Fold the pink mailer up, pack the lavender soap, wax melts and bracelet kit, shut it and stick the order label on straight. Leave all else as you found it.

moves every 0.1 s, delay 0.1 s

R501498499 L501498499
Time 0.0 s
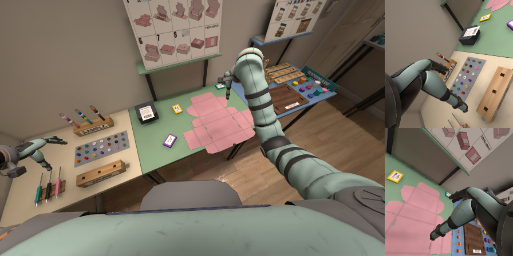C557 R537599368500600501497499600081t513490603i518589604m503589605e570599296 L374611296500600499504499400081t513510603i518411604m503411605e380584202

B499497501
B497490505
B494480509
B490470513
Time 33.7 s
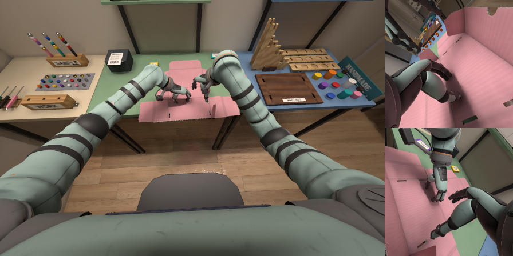C563 R509608346500600491452508587081t513491604i518587605m503587605e568600290 L486632359500600500403500476040t512487604i518434605m503434605e422587296

R505504466492521494500
R503517475494516495500e500508491 Lt495499501
R500534491496508497500e505509488
R498541505e506508489
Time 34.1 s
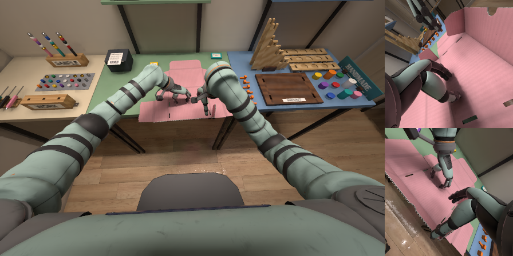C563 R510613333504598482478519596081t513491604i518587605m503587605e568604286 L486632359500600500403500476040t512487604i518434605m503434605e422586296

R498535514e504503495
R498526516500500500500e502499500 Lt496499500i501500501
R498518512
R500517507t500510503 L497508501t496500500
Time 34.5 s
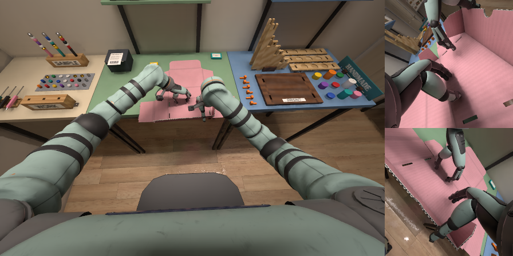C563 R509626339504598480479520596081t513479599i518587605m503587605e569605286 L486632359499600501403499476040t512486605i517434606m503434605e422586297

R501521505t500516506 L497495502
R502521505t500520507 L493483504500499498500t498501500m501500501e486492501
R502516505t499522507 L484480509501494495500t502501500
Rt499524507 L476479513503490491500t503501500i499501499
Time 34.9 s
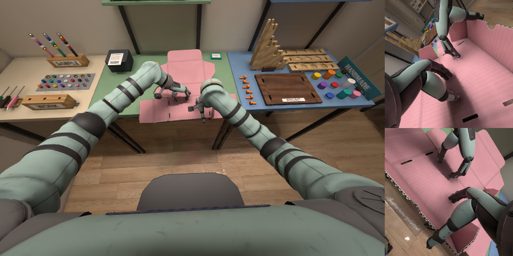C563 R509628339504598481478519596081t514482600i518585605m504584605e570605285 L482625360504600502404504472041t509486605i519434606m504433606e416584296

Rt499523507m500505501 L472480514504489489500m500501499
Rt499523506i500503499m500506501 L471483515504488488500m499501499
R502515503t499523505i500504499m500507500 L472487516505488487500t501500500
Rt500523505m500508500 L473493517506489487500m500501500
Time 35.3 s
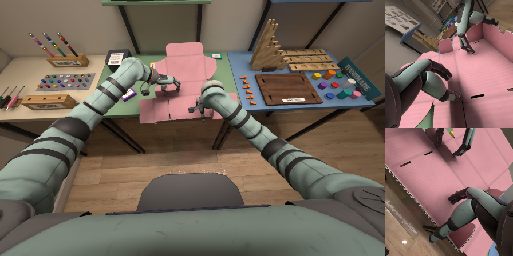C563 R509628339503598483478517596081t512487602i517585605m503583605e570605285 L472617365518598510411521459040t512487605i518435605m503434605e406587290

Ri501505499m501509500 L474497517507490486500
Rt501523504i501505498m501509500 L473502516508491486500
Rm501510500 L475508515509493486500
Rt501524504m501511500 L476511515510493486500
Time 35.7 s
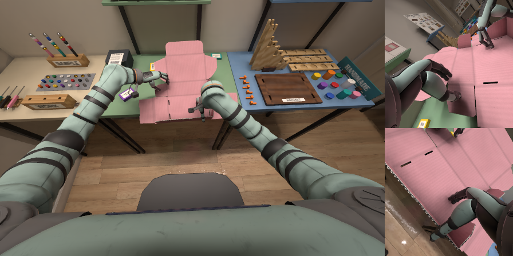C563 R509628339504599483479517596081t512489603i518585606m503584605e570605285 L461615371536590525425544451040t512487605i518435605m504434606e404594283

Rt501524504i501506497 L476512515510493486500
Rm501512500 L478516514509494487500
Rm501513500 L484522513507496490500t500500499
Rt501523504i501507497m501514499 L491526510505497494500
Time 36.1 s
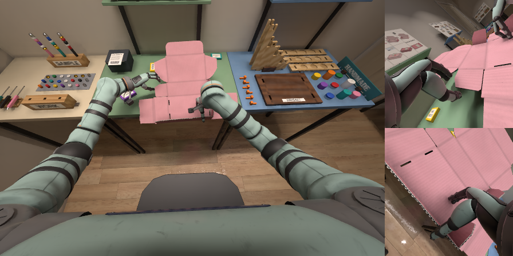C563 R509628339504599483479517596081t512490603i518586605m503584605e570605285 L451620376551576541440565453040t513487605i518435605m504435606e410601279

L498525507502498497500
Rt501522504m501515499 L502520505
Rm501516499 L502511504
Rt501521504i500507497m501517499
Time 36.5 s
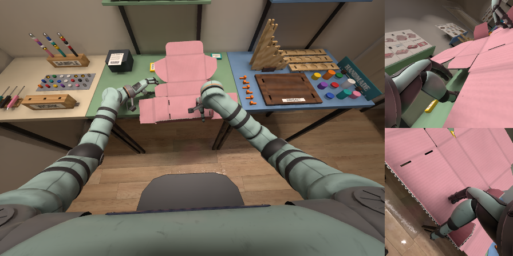C563 R509628339504599483479517596081t512490603i518586605m503584605e570605285 L450629378553572544444569454039t513486604i518435605m504435606e414602280

Lt500501501
Rm501518499
Rt501521504m501519498
Rt501520504i500502499m501520497
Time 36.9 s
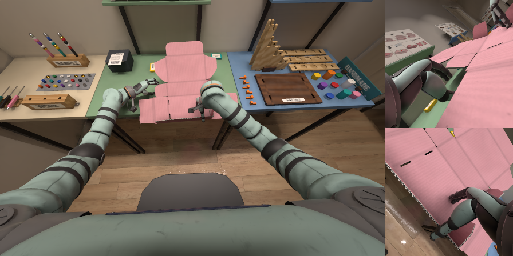C563 R509628339504599483479517596081t512490603i518589604m503584606e570605285 L450629378553572544444569454038t513486604i518435605m504435606e414602280

R502514505495500499500t501518504i500501500m501523496 L498502505t500503500
R501505504493500499500t500503500i499500500m500513496 L494500504
R501503503489500498500t499495499i500501500m500507498 L493499503
R501502503486500498500t499491498m499503499 L494498502t499506500
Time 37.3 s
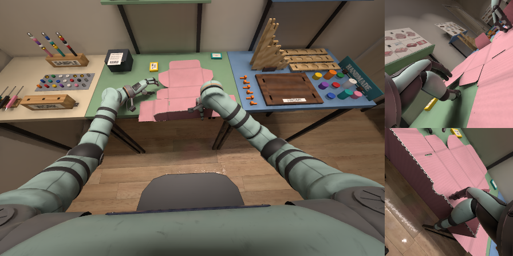C563 R509629339505598479479521596077t513505607i517589604m505601604e569604285 L448629377553573544444569453037t514484604i518435605m504435606e413601278

R501501503485500497500t500490498m499501500 L496499501t499505500
R501501504483499496500t500490497m499498501 Lt499505500
R500501504482500496500t500492498m498495502
R500502503483500497500t500494498m498494503 Lt498504501
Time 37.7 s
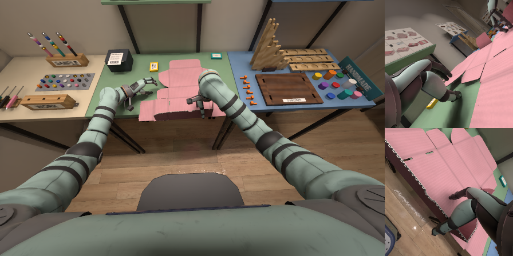C563 R509627340509592462480539590081t513494604i518589604m504600602e563600291 L447628377553573544444569453039t514487604i518435605m504435606e413601279

R501503502485500497500m498492503 L500500500
R502504501487500497500m499491504 L501501500
R502504499489500498500m499489504 L505502500t497505500
R503505498491500499500t500501500m498488504 L510504501
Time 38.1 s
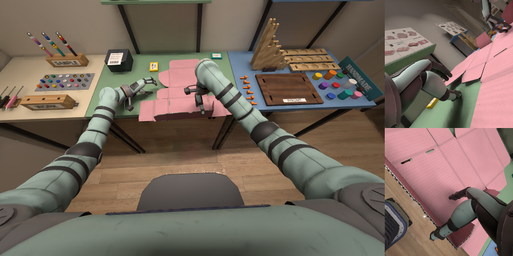C563 R509625342512585448482553583081t513489602i518589604m504598603e560595296 L447628377553573544444569453038t513486605i518435605m504435606e413601278

R503505497t501503501m499486505 L509504501t498506500
hold
Rt500505501 Lt500509500
Rm499500500 Lt501509500
